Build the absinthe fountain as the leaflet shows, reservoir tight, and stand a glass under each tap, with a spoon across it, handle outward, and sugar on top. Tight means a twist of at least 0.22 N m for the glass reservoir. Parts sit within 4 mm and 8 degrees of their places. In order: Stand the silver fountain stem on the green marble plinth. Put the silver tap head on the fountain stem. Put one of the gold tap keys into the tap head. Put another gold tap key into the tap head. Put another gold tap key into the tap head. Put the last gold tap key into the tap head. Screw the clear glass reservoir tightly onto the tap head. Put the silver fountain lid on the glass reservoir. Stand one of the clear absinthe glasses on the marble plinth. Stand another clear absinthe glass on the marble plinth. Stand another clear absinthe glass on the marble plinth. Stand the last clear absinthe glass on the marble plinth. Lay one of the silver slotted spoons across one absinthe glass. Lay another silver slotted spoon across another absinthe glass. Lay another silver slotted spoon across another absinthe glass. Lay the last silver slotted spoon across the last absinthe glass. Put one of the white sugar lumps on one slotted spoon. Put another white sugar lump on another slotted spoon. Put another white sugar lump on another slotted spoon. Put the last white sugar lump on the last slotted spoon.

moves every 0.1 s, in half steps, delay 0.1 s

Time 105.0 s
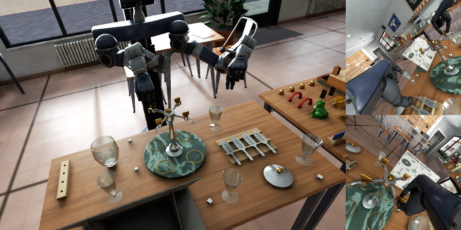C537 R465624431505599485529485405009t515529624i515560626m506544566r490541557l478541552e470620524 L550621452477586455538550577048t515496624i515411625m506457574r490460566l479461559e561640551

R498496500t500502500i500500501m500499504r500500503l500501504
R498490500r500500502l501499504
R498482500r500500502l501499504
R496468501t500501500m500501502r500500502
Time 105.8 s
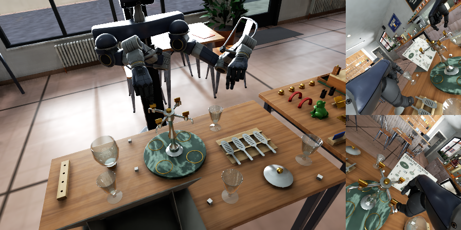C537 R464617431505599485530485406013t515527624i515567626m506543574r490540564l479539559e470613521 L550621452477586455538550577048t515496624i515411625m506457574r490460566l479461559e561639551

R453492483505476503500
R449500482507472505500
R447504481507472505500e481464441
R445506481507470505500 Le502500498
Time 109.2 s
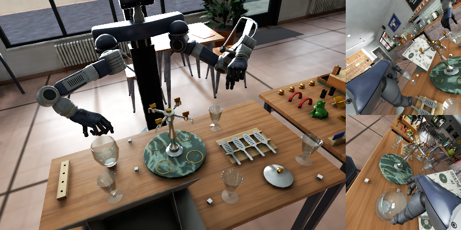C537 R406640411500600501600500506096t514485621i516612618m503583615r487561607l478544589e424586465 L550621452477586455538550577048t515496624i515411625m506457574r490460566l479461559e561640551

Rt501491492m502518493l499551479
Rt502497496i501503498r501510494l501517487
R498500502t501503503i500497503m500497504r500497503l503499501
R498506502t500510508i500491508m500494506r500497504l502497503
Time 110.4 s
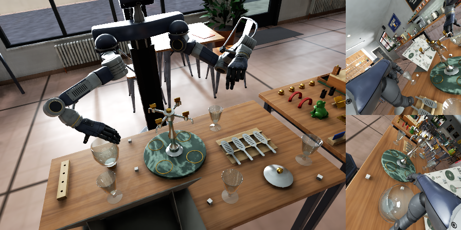C537 R406652411500600501600500506096t515473614i521621615m504622615r487621613l472617592e425592464 L550621452477586455538550577048t515496624i515411625m506457574r490460566l479461559e561640552

R498520502t500506502i500495502m500497501
Rt500496498i500502499m500500501
R498502502t500497499
hold
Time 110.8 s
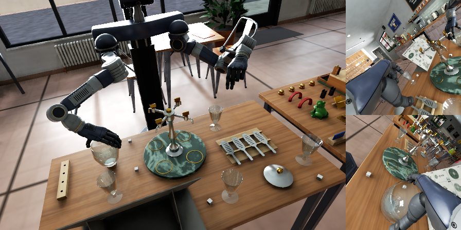C537 R407659411500600501600500506096t515478616i521617617m504619616r487621613l472617592e424594464 L550621452477586455538550577048t515496624i515411625m506457574r490460566l479461559e561640552

hold
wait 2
Rt500503502i500496503m500496503r500495503l500497503
Rt500505503i500495504m500495504r500495504
Ri500494504m500495504r500495504l500496504
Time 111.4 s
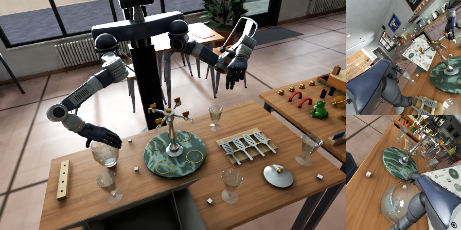C537 R407659411500600501600500506096t515475616i521618617m504619618r487619614l472616593e424594464 L550621452477586455538550577048t515496624i515411625m506457574r490460566l479461559e561640552

Ri500493504m500494504r500495503l500495504
Ri500493504m500494503r500493503l500495504
Rt500501501i500494503m500494503r500494503l500496503
Rt500502502i500494503m500494503r500495503l500496503
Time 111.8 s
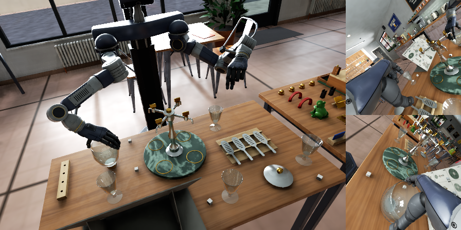C537 R407659411500600501600500506096t515479618i521610622m504612623r487611619l472610598e424594464 L550621452477586455538550577048t515496624i515411625m506457574r490460566l479461559e561640552

Rt500503502i500499501m500495502r500496502l500493504
Rt500506503m500495501r500495501l500494504
Rt500507503m500495500r500495501
Rt500506503m500494500r500494500
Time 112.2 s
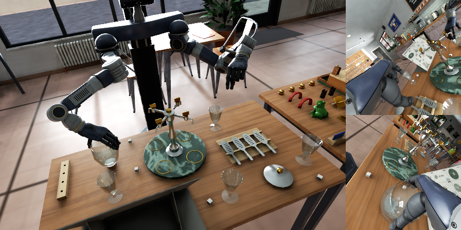C537 R407659411500600501600500506096t515483621i521611622m504605625r488606621l472604603e424594464 L550621452477586455538550577048t515496624i515411625m506457574r490460566l479461559e561640552

Rt500501500m500494500r500494500l500498501
Rt500506502i500492503m500498501r500496500l500496502
Rt500518504i500487504m500496501r500498501
Rt500527505i500483505m500493501r500496501
Rt500529504m500491500
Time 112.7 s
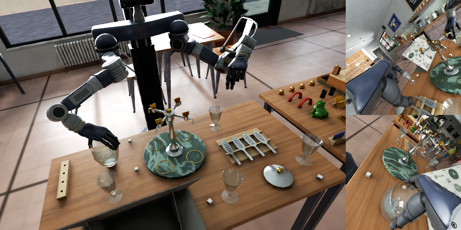C537 R407659411500600501600500506096t515486622i521607624m504603625r487602621l472599605e424594464 L550621452477586455538550577048t515496624i515411625m506457574r490460566l479461559e561640552

Rt500526504m500490501
Rt500524504i499484505r501494501
Rt500523503
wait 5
R500498502
R500492502t498523503
R501482504
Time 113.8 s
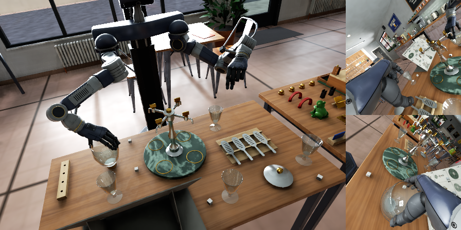C537 R407658411500600501600500506096t516489623i521610622m504604625r487602621l472599605e424594464 L550621452477586455538550577048t515496624i515411625m506457574r490460566l479461559e561640552

R499472506498498498500
R499468513
R498468521500496500500
R501472533500494500500e513474512
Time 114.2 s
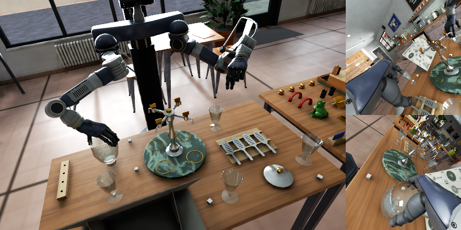C537 R407654412500600500600500507096t516489623i521610622m504604625r487602621l472599605e425592464 L550621452477586455538550577048t515496624i515411625m506457574r490460566l479461559e561640552

R503478542500490500500t497522503e515464515
R501482551500488500500e516460517
R500482555500488500500e516462519
R500486557500488500500
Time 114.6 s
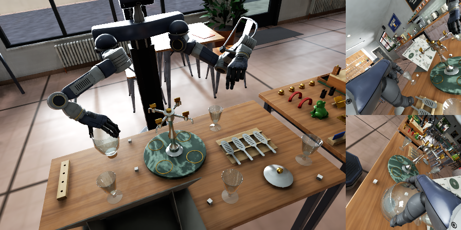C537 R407650421500600500599500515096t516489623i521610622m504604625r487602621l472599605e429585468 L550621452477586455538550577048t515496624i515411625m506457574r490460566l479461559e561640552

R500486557500486500500e523482520
R500486557500486500500t496522503r502494501e519476521
R502488559502488500500e513466522
R500488557502488500500
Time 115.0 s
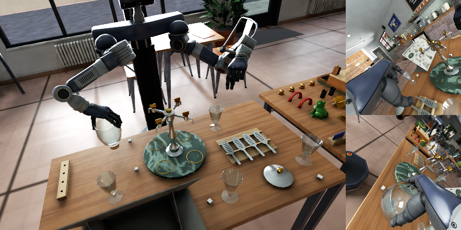C537 R407648434500600500597500524096t515489623i521610622m504604625r487602621l472599605e434579473 L550621452477586455538550577048t515496624i515411625m506457574r490460566l479461559e561640551

R499486551500488500500e514480519
R498488539500492500500
R499492525
R499496513502498500500
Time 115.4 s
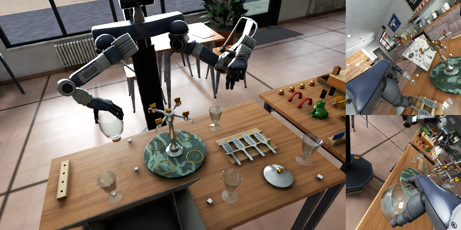C537 R408646443500600500595500531096t515489623i521610623m505604625r487603621l472599605e437574477 L550621452477586455538550577048t515496624i515411625m506457574r490460566l479461559e561640551

hold
hold
hold
hold
R498490502 L498492502
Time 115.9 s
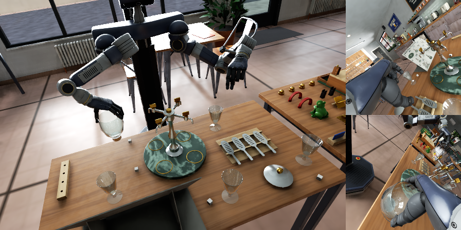C537 R408646444500600501595500532096t515489623i521610623m505604625r487603621l472599605e438574477 L550621452477586455538550577048t515496624i515411625m506457574r490460566l479461559e561640551

R498482502t498521503i499481506r502493502e498484500 L498484502e500486498
R498472500e498472500 L498476502e500474498
R498464502e500466500 L498468502e498466498
R498458502r501495501e500460500 L498460502e500460498
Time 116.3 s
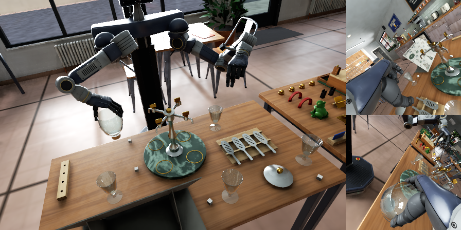C537 R408643444500600501595500532096t515488623i521610622m505604626r488602622l472599605e438571478 L550618452477586455538550577048t515496624i515411625m506457574r490460566l479461559e561637551

R498450502e500456502 L498450502e501454496
R498444500e500454502 L498446502e503452493
R498446502e500456502 L497448503e501454496
R498454502e500458500 L497456503e502456498
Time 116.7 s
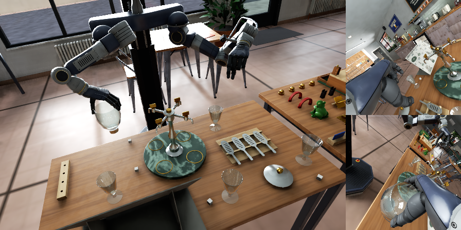C537 R408631444500600501595500532096t515488623i521610622m505604626r488602622l472599605e438562478 L550607452477586455538550577048t515496624i515411625m506457574r490460566l479461559e561627551

R498456502e500460500 L498458502e500458498
R498456502e500458500 L498456502e499458496
R498458502e500460500 L498458502e500458498
R498456502t499521503m499489500e500460500 L498458502e500458498
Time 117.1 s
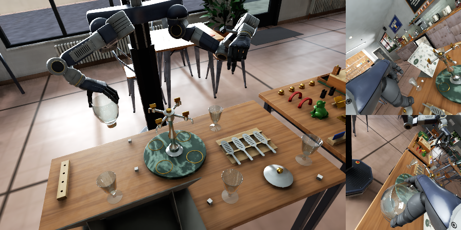C537 R408622444500600501595500532096t515488623i521610622m505604626r488602622l472599605e438552478 L550597452477586455538550577048t515496624i515411625m506457574r490460566l479461559e561618551

R498456502e500460500 L498460502e500460498
R498458502e500460500 L497460503e499460496
R498456502e500460500 L497458503e499460496
R498456502e500460500 L498458502e499458496
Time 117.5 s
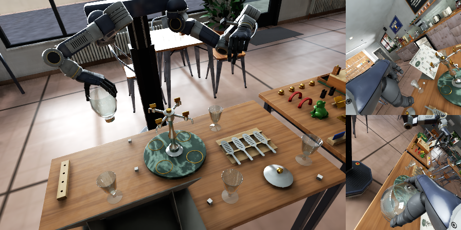C537 R408614444500600501595500532096t515488623i521610622m504603625r487602622l472599605e438543478 L550589452477586455538550577048t515496624i515411625m506457574r490460566l479461559e561609551

R498454500e500460500 L498458502e500458498
R498458502e500460498 L498460502e500458498
R497454503e500458500 L498456502e501456496
R497456503e500460500 L498458502e499458496
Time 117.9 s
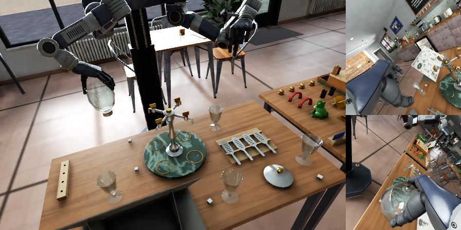C537 R408605444500600501595500532096t515488623i521610622m504603625r487602622l472599605e438535478 L550580452477586455538550577048t515496624i515411625m506457574r490460566l479461559e561600551

R498456502e500460500 L497458503e500458498
R498456502e500460500 L497458503e500458498
R498456502e500460500 L498456502e499458496
R498456502e500460500 L498458502e499458496
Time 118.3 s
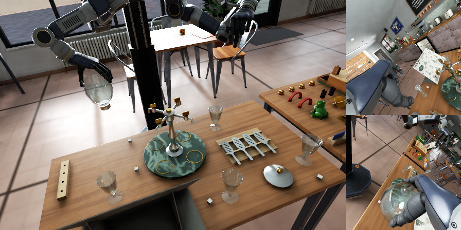C537 R408596444500600501595500532096t515488623i521610622m504603625r487602622l472599605e438526478 L550571452477586455538550577048t515496624i515411625m506457574r490460566l479461559e561591551

R498456502e500460500 L498458502e499458496
R498456502e500460500 L497458503e500458498
R498460502e500460498 L497462503e500460498
R498468502e499464496 L498470502e496466501
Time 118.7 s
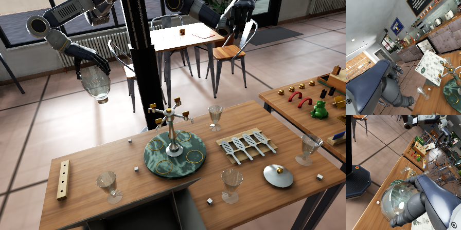C537 R408587444500600501595500532096t515488623i521610622m504603625r487602622l472599605e438517478 L550562452477586455538550577048t515496624i515411625m506457574r490460566l479461559e561582551

R497478503t498520503i499479506r502495501 L498480502
R497486503e500488498 L498488502e500488498
R498492500
L498496502
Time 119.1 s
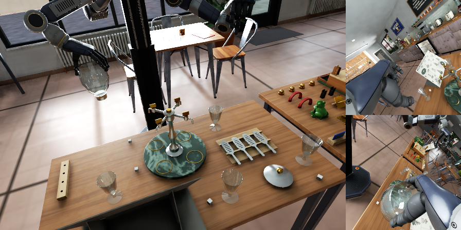C537 R408583444500600501595500532096t515488623i521610622m504603625r488602622l472599605e438512478 L550559452477586455538550577048t515496624i515411625m506457574r490460566l479461559e561578551

R498496502
R499494504498500500500
hold
R498496502 B502503500
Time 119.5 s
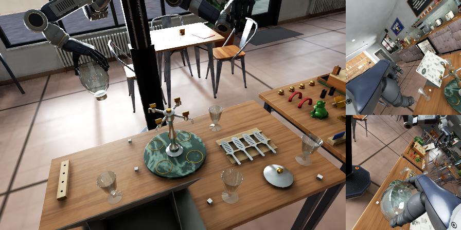C537 R408583444500600500595500532096t515488623i521610623m504603625r488602622l472599605e438511478 L550559452477586455538550577048t515496624i515411625m506457574r490460566l479461559e561577552

B507510500
B514520500
B521530500
B526538500
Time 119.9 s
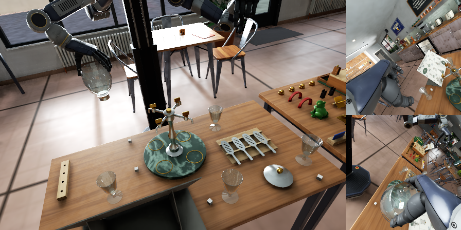C537 R411584443500600500595499531096t515488623i521610623m504603625r488602622l472599605e443511476 L553558451478586455539550577048t515496624i515411625m506457574r490460566l479461559e566577550

B530544500
B534548500
B537552500
B537554500
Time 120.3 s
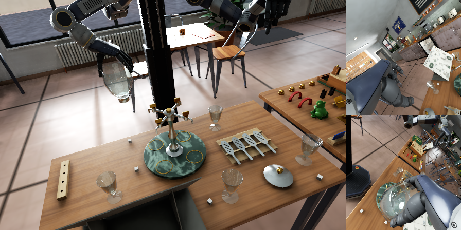C537 R438584435500600500595500532096t515488623i521610623m504603625r488602622l472599605e464511470 L580559443477586455538550577048t515496624i515411625m506457574r490460566l479461559e587577543

B537553500
B536551500
B533548500
B529542500
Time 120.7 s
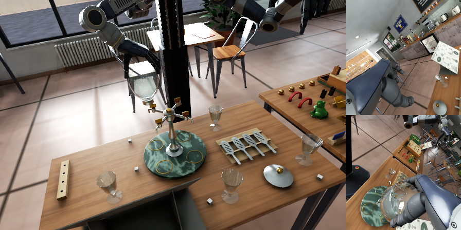C537 R465584427500600500595500532096t515488623i521610623m504603625r488602622l472599605e491511462 L607559435477586455538550577048t515496624i515411625m506457574r490460566l479461559e614577536

B525535500
B519527500
B513518500
B506509500
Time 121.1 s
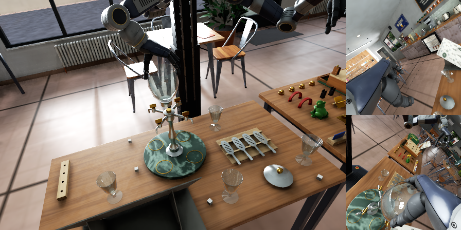C537 R482583422500600500595500532096t515488623i521610623m504603625r488602622l472599605e510511456 L624559430477586455538550577048t515496624i515411625m506457574r490460566l479461559e633577530

hold
hold
Rt498519503i499479506r501496501
hold
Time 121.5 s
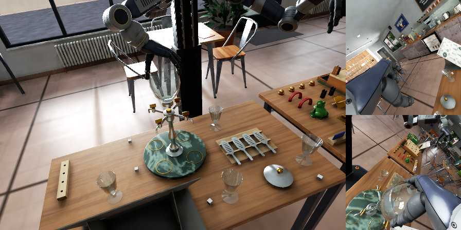C537 R482583422500600500595500531096t515488623i521610623m504603625r488602622l472599605e512511455 L624558431478586455539550577048t515496624i515411625m506457574r490460566l479461559e635577529

hold
R500498502 L494508501
R497498505 L480516504
R495500505 L463530510500502500500
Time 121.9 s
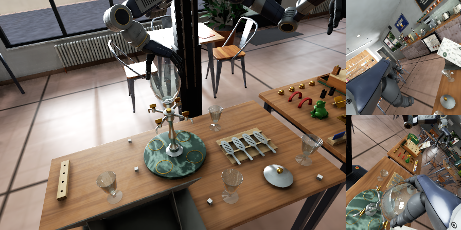C537 R483584422500600500595500532096t515488623i521609623m504603625r488602622l472599605e513511455 L624560430477586455538550577048t515496624i515411625m506457574r490460566l479461559e635578529

R495502505 L451546510500504500500
R495504507 L443556510
R497504507 L443560510500502500500
R499504504 L440562509500504500500e465546518
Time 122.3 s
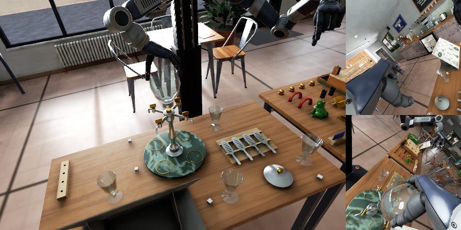C537 R482585423500600500595500531096t515488623i521609623m504603625r488602622l472599605e513512455 L613571432476586456540550577048t515496624i515411625m506457574r490460566l479461559e630586532

R499504504 L438564507
R497504507 L438562505500504500500
R497506507 L438558505500504500500
R497506507 L438558505
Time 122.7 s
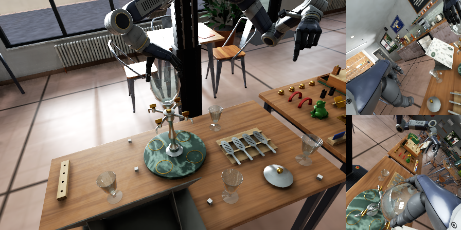C537 R482587423500600500595500532096t515488623i521609623m504603625r488602622l472599605e513513455 L600584433475586456542550576048t515496624i515411625m506457574r490460566l479461559e621597536

R499504506 L440558505500504500500
R499504504 L442558506e456530515
R499504504 L443560510500504498500
R499504506 L445558510
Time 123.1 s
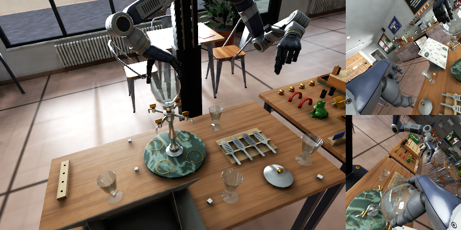C537 R482589424500600500595500532096t515488623i521609623m504603625r488602622l472599605e513514455 L587598434474586457544550575048t515496624i515411625m506457574r490460566l479461559e611605539

R499502506 L446554507500502500500
R499500504 L460540506500502500500
R499500504 L478524505500502500500
L491510504
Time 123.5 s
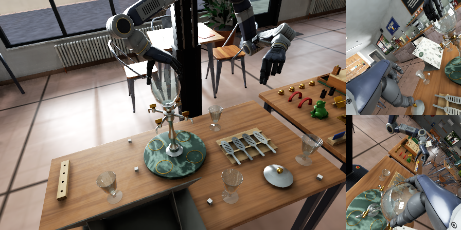C537 R482590424500600500595500532096t515488623i521609623m504603625r488602622l472599605e514514455 L578608435474586457545550574048t515496624i515411625m506457574r490460566l479461559e599611543

hold
hold
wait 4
R501496504
hold
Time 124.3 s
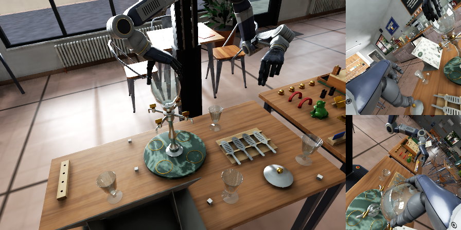C537 R482590424500600500595500532096t515488623i521609623m504603625r488602622l472599605e514515455 L577609435474586457545550574048t515496624i515411625m506457574r490460566l479461559e598611543

hold
hold
R499498504
R499502504
R498504502i499478506m500489501
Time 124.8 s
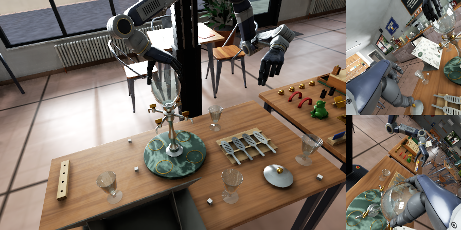C537 R482590425500600500595500532096t515488623i521609623m504603625r488602622l472599605e514515455 L577609435474586457545550574048t515496624i515411625m506457574r490460566l479461559e598611543

R498502502
R498502502
R499502504
R498502502
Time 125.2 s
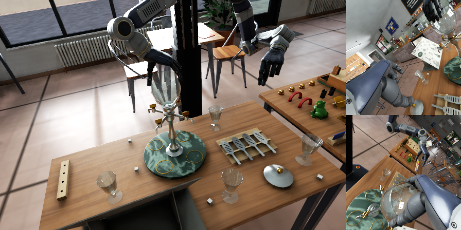C537 R482592425500600500595500532096t515488623i521609623m504603626r488602622l472599605e514516454 L577609435474586457545550574048t515496624i515411625m506457574r490460566l479461559e598611543

R498500502
hold
R501498504
hold
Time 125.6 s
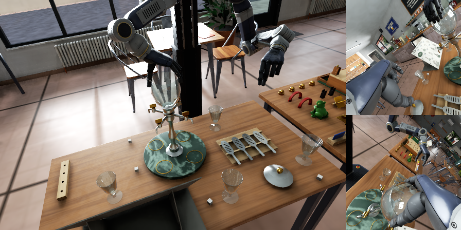C537 R482593425500600500595500532096t515488623i521609623m504603626r488602622l472599605e514516454 L577609435474586457545550574048t515496624i515411625m506457574r490460566l479461559e598611543

hold
hold
R498498502
R498500500
R500502502
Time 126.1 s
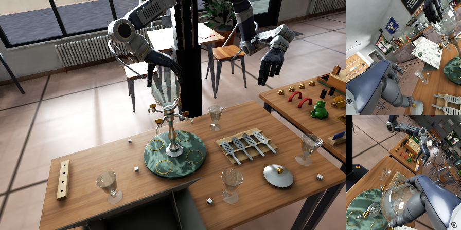C537 R482593425500600500595500531096t515488623i521609623m504603626r488602622l472599605e514516454 L577609435474586457545550574048t515496624i515411625m506457574r490460566l479461559e598611543

R500504502
hold
hold
hold
R500502502500508500500t498517503i499480506m500491501r501497500
